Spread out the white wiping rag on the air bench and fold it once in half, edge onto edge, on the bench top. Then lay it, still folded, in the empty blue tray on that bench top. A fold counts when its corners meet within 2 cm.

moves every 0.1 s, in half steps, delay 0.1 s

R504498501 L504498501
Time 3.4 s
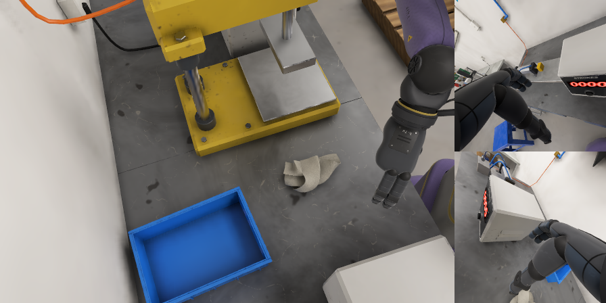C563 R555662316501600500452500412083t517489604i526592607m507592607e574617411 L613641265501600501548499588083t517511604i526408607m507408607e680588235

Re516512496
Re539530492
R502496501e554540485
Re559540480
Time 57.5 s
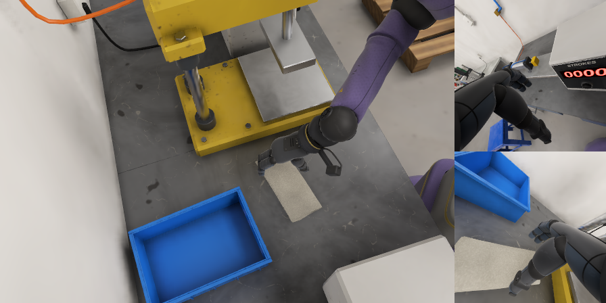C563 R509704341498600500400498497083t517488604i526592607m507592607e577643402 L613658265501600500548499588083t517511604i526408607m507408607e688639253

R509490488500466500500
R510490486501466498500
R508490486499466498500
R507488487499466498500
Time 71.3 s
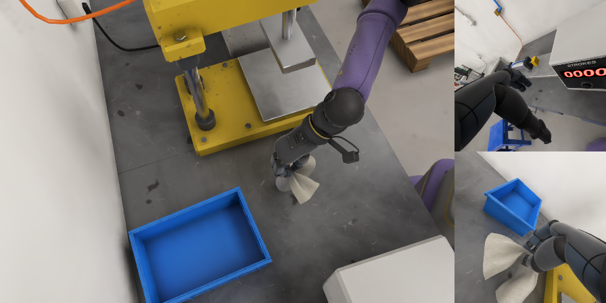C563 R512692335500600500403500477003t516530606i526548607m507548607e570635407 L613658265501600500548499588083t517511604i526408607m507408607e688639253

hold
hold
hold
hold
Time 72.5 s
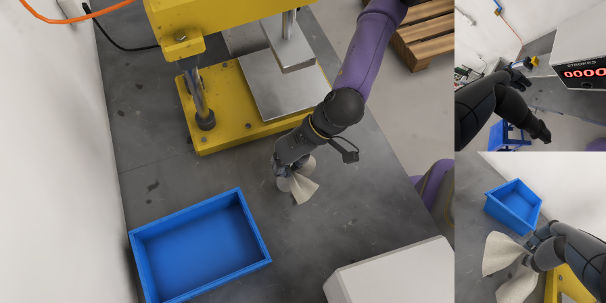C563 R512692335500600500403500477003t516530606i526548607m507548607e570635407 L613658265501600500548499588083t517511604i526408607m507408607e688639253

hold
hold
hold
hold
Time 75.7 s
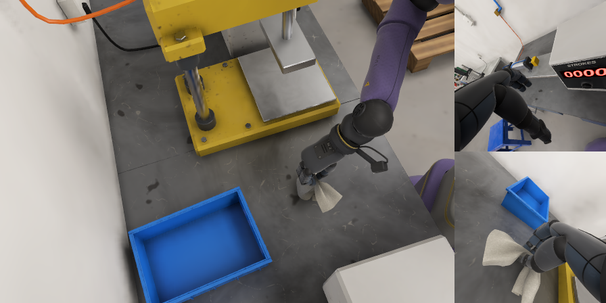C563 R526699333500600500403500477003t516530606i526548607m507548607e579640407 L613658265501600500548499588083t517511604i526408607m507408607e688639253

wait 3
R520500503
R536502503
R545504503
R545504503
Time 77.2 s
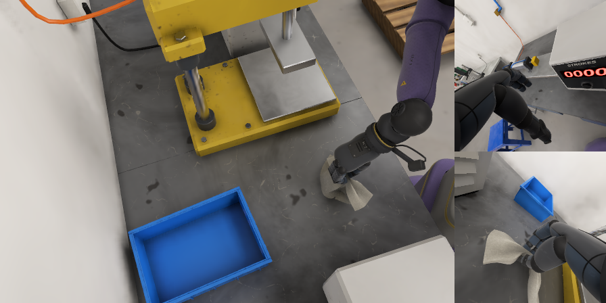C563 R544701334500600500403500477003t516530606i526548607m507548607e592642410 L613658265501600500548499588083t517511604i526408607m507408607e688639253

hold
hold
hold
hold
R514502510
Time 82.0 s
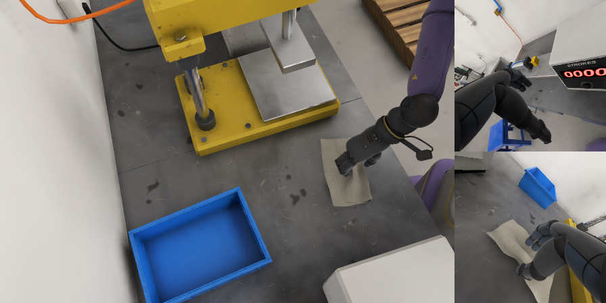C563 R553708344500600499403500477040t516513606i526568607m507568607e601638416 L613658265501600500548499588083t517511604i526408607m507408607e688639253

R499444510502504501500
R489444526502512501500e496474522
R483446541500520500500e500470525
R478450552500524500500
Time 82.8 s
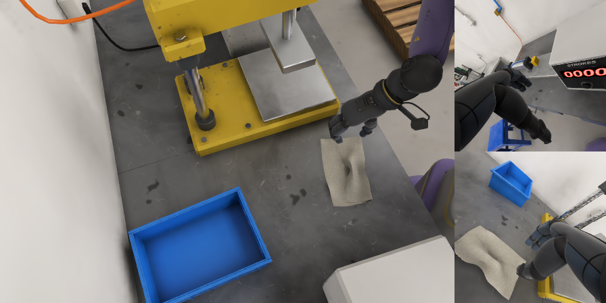C563 R548692355501600500400501495040t517513606i526568607m507568607e602629424 L613658265501600500548499588083t517511604i526408607m507408607e688639253

hold
R499506504t500491500i500509500m500509500
R496516507t500481500i500519500m500519500
R496520507499498502500
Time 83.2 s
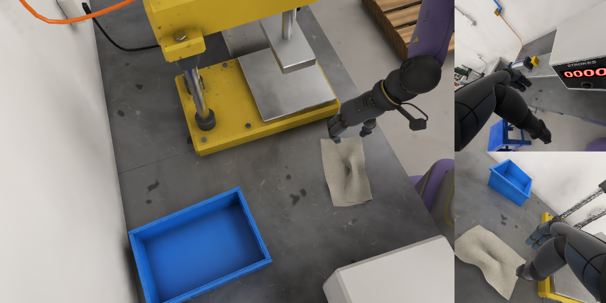C563 R547694356500600500400501495057t516504606i526577607m507577607e603629423 L613658265501600500548499588083t517511604i526408607m507408607e688639253

R496520507
R496518507
R496518507
R496518509
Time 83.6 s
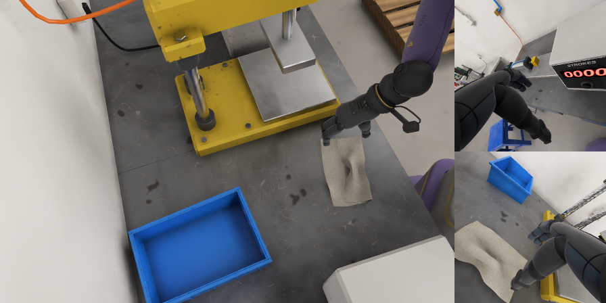C563 R546698357500600500400500494077t516494606i526587607m507587607e603630423 L613658265501600500548499588083t517511604i526408607m507408607e688639253

R496518509
R496518507
R498520508e496502499
R498518508
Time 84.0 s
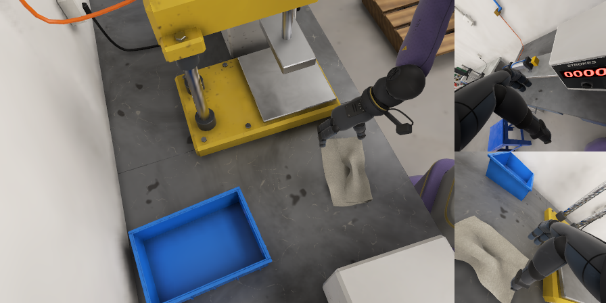C563 R545703359500600500400500494078t516494606i526587607m507587607e603631422 L613658265501600500548499588083t517511604i526408607m507408607e688639253

R496518509
R498510506499500502500
hold
hold
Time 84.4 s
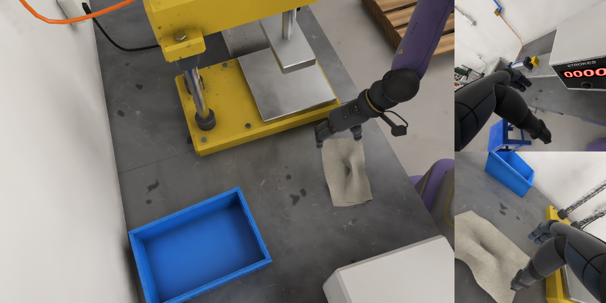C563 R544706360499600500400499494078t516494606i526587607m507587607e603631422 L613658265501600500548499588083t517511604i526408607m507408607e688639253

hold
R506526502
R508552502501500498500
R506550502
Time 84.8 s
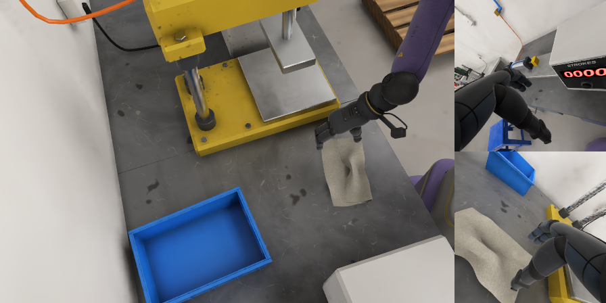C563 R545712360500600500400500494078t516494606i526587607m507587607e604634419 L613658265501600500548499588083t517511604i526408607m507408607e688639253

R504536501
R504518501
hold
R503502503
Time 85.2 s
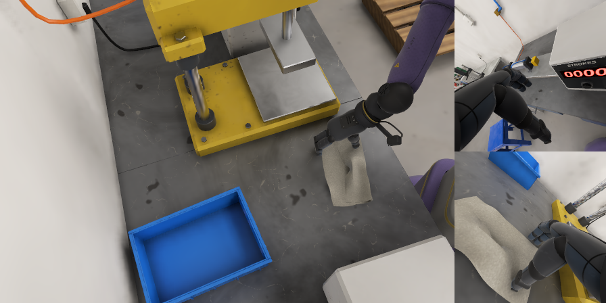C563 R545717360500600500400500494078t516493605i526587607m507587607e604636417 L613658265501600500548499588083t517511604i526408607m507408607e688639253

hold
Rt502501501
Rt501502501i500501500m500501500
R501500502t501511502i500494500m500497500
R499500504t501504500i500496499
R495500503t501504500i500496500m500496500e494500500
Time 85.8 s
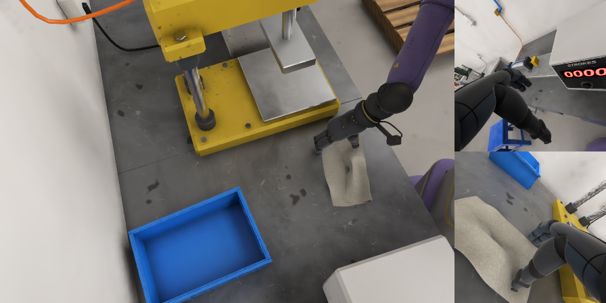C563 R545717360501600500400501494074t516496606i526585607m507585607e604636417 L613658265501600500548499588083t517511604i526408607m507408607e688639253

R495502503t501509501i500494500m500497500e492500500
R496500501t501527501i500482499m500490500
R496500501t502543495i500471495m500485499
R495502503t503542491i500472493m500485498
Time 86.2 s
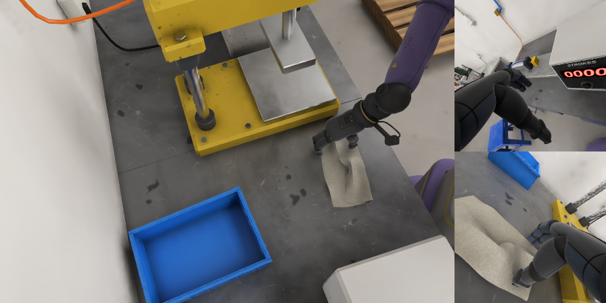C563 R543716360501600500400501494051t516508607i526574607m507574607e602636418 L613658265501600500548499588083t517511604i526408607m507408607e688639253

R495504505t504533487i500474492m500486497
R496500501t502515493i500480494m500489498
R498498499t500503499i500487497m500495500
R498498501500500500500t499494503i500496500m500502502
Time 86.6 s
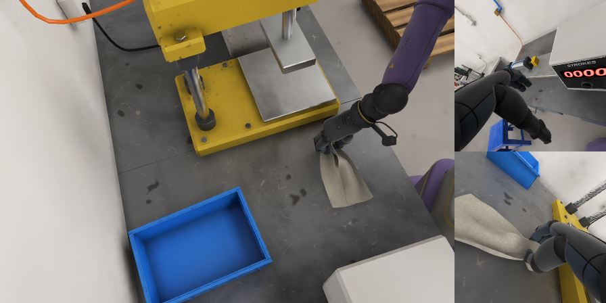C563 R542717360500600500400500494000t519540599i526554603m507554603e601636417 L613658265501600500548499588083t517511604i526408607m507408607e688639253

R498496501t499485505i500504502m500507503
R498498501t498472505i500516502m500516502
R498498501t499480504i500509502m500508502
R498500501t499479502i500511501m500510501
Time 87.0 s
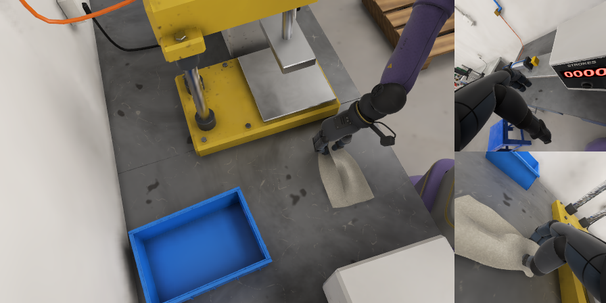C563 R541716360500600500400500494024t517524604i526563606m507563606e600636417 L613658265501600500548499588083t517511604i526408607m507408607e688639253

R498502501501500498500i500503501m500502501
R498502501t500489500i500501500m500501500
R498502501i500499500m500499500
Rt500497500
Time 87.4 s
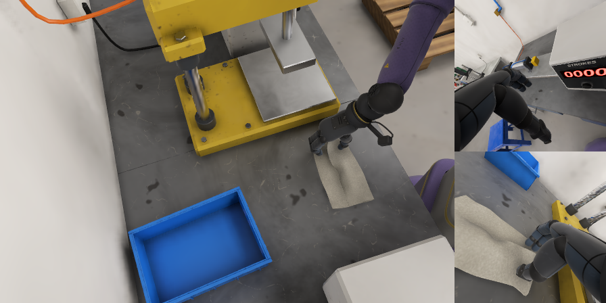C563 R540716360501600500400501494042t517509605i526566606m507566606e599636417 L613658265501600500548499588083t517511604i526408607m507408607e688639253

R501502502t500508500i500497500m500498500
Rt501519498i500491498m500495499
Rt502529494i500484495m500492498
Rt502527494i500484495m500492498
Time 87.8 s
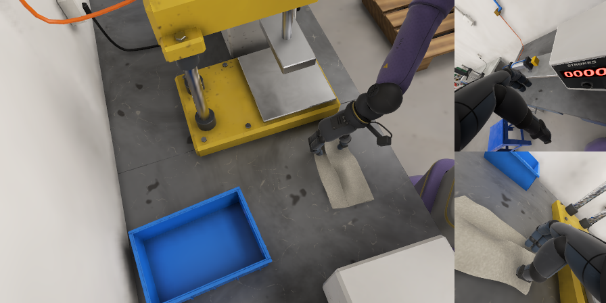C563 R540716360501600500400501494027t517518605i526561606m507561606e598636417 L613658265501600500548499588083t517511604i526408607m507408607e688639253

Rt501512498i500491498m500496500
Rt500500501i500496500
Rt499495503i500498501m500501502
Rt499494503i500499501
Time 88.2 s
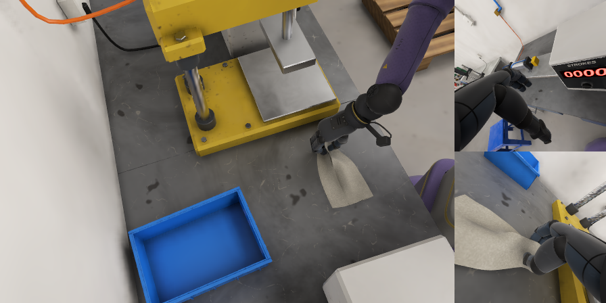C563 R539717360501600500400501494003t518534602i526553604m507553604e599636417 L613658265501600500548499588083t517511604i526408607m507408607e688639253

hold
Rt500496502i500499501
Rt500496501m500500501
R504494501t500495501i500500501
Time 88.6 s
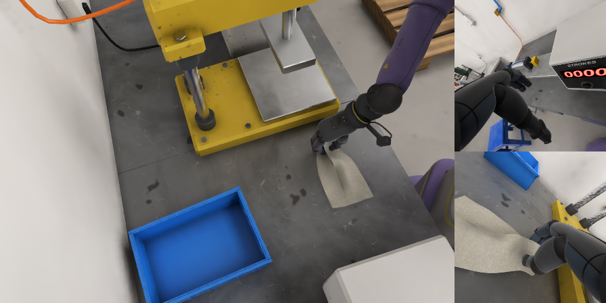C563 R539717360501600500400501494006t517531604i526553606m507553606e599636417 L613658265501600500548499588083t517511604i526408607m507408607e688639253

R504474501
R502454501t500497501m500501500
R502442499t500493501i500506501m500507501
R503440495499496502500t500485501i500515501m500515501e488472522
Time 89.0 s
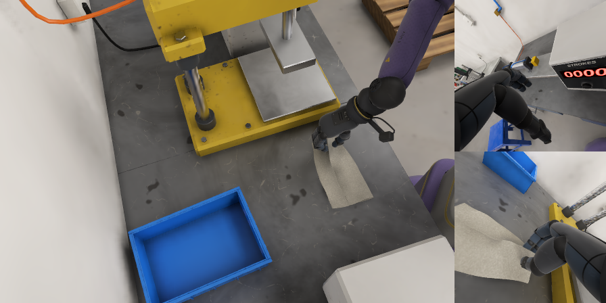C563 R540708360501600500400501494013t517526605i526555606m507555606e598633420 L613658265501600500548499588083t517511604i526408607m507408607e688639253

R505436489499492502500t500482500i500518500m500518500e482470522
R503442488499492502500t500486500e483474516
R502466492
R503490497500498500500
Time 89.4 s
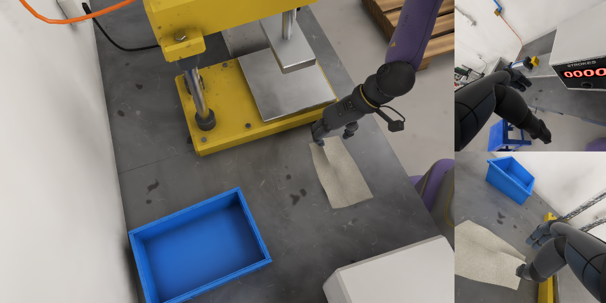C563 R540698358500600500401500489048t517508606i526572606m507572606e595627424 L613658265501600500548499588083t517511604i526408607m507408607e688639253

Ri500501500m500501500
hold
R502500492500498500500i500501500m500501500
R502512461500494500500
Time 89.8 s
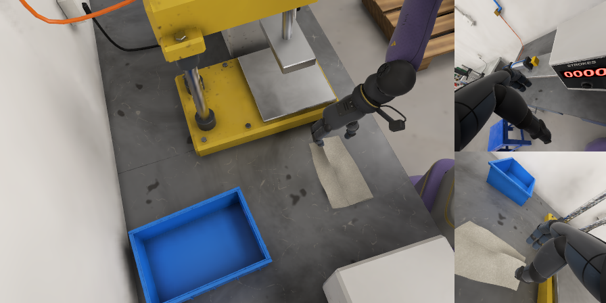C563 R540698357500600500401500488050t517507605i526573606m507573606e595628423 L613658265501600500548499588083t517511604i526408607m507408607e688639253

R500524430500490500500
R499528417500488500500
R500528421500488500500
R503534435499490502500e478540451
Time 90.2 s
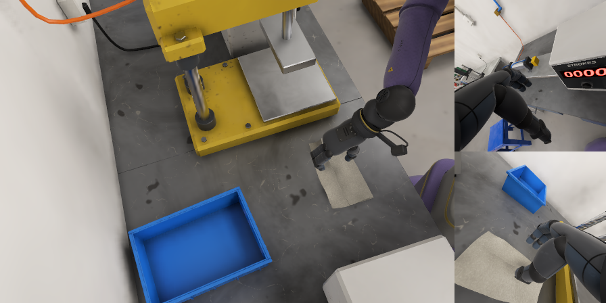C563 R539705340501600500402501480051t517507606i526573606m507573606e589639413 L613659265501600500548499588083t517511604i526408607m507408607e688639253

R503538451499492502500e486532459
R502540476
R503538495
R502530501
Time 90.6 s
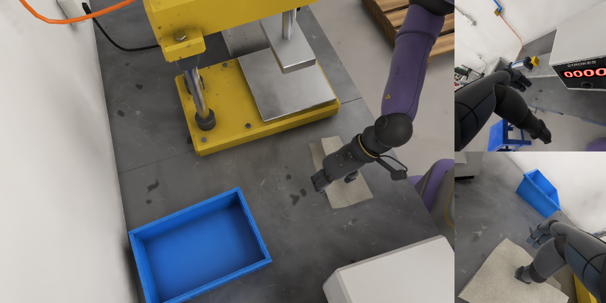C563 R539714334500600500403500477051t517507606i526573606m507573606e588644406 L613658265501600500548499588083t517511604i526408607m507408607e688639253

R502520501
R502508501
hold
hold
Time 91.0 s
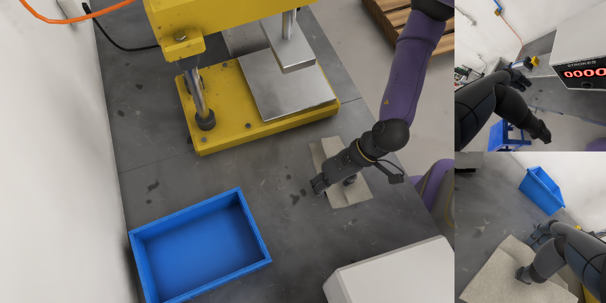C563 R539716333500600500403500477051t516507605i526573606m507573606e589645405 L613658265501600500548499588083t517511604i526408607m507408607e688639253

R501500502500500500500
hold
Rt500503500i500499500m500499500
R499500502t501511500i500493500m500496500
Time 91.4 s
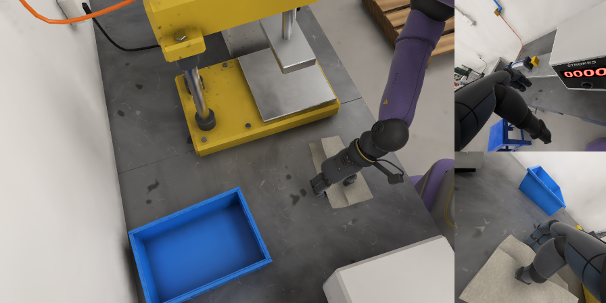C563 R539716333501600500403501477051t516507605i526573606m507573606e589645405 L613658265501600500548499588083t517511604i526408607m507408607e688639253

R498500501t500502500i500498500m500499500
R496500501500500500500t501515499i500490499m500495500
R496500501t500501500i500499500m500499500
R496500501t501517498i500488498m500494499
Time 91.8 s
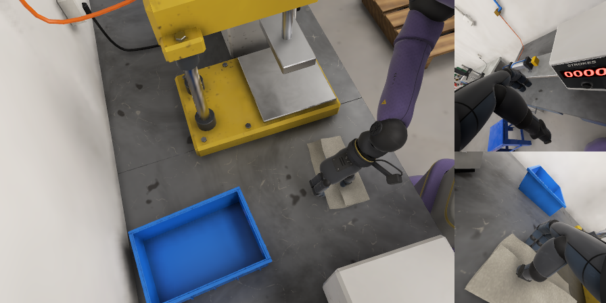C563 R538716333501600500403501477037t517515605i526568606m507568606e588645404 L613658265501600500548499588083t517511604i526408607m507408607e688639253

R498500501t503530491i500478493m500488497
R498500501500500500500t504538486i500473490m500485496
R498500499t503526489i500479492m500489497
Rt501508498i500488497m500496501
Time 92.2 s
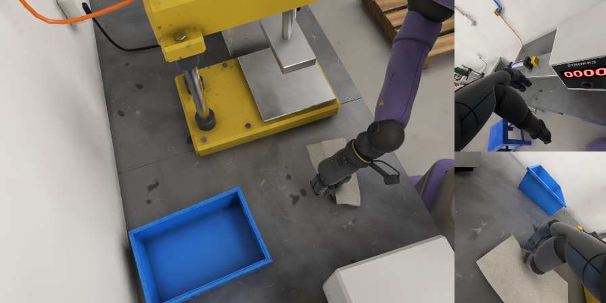C563 R537717333501600500403501477000t519544597i526550602m507550602e587645404 L613658265501600500548499588083t517511604i526408607m507408607e688639253

Rt500497503i500494500m500500502
R501496502t499479508i500508504m500508504
Rt499474506i500515503m500515503
Rt499478504
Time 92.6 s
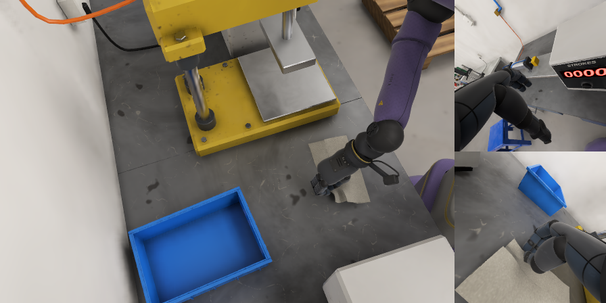C563 R537717333501600500403501477012t517529604i526557606m507557606e587645404 L613658265501600500548499588083t517511604i526408607m507408607e688639253

Rt499485501
Rt499490500
Rt500493500
hold
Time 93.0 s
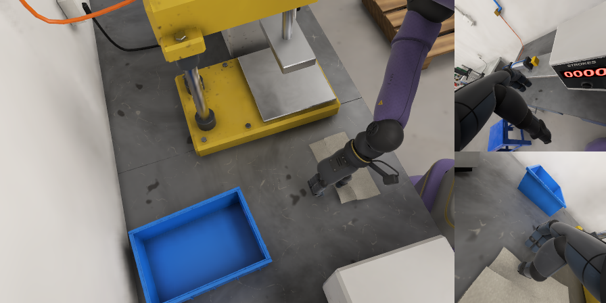C563 R537717333501600500403501477035t516514605i526564606m507564606e587645404 L613658265501600500548499588083t517511604i526408607m507408607e688639253

hold
Rt500499501
R504494501t500491500i500509500m500508500
R506476502t500477499i500522500m500520500
R507458504t501473496i500525500m500525500
